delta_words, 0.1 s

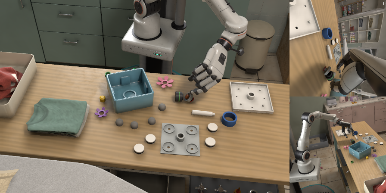R 218 1005 1053, -70 71 1, -1 0 -100, 36, tips 22 27 177, 21 106 178, 9 62 105, -14 57 94, -30 56 84. Camera 1087, 1 72 70, 100 -1 0

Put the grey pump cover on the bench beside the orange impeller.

R left 1 down 4 near 3 cw 1 tipleft 2 open 1t500500500i500500500m501500500r500500500l500500500
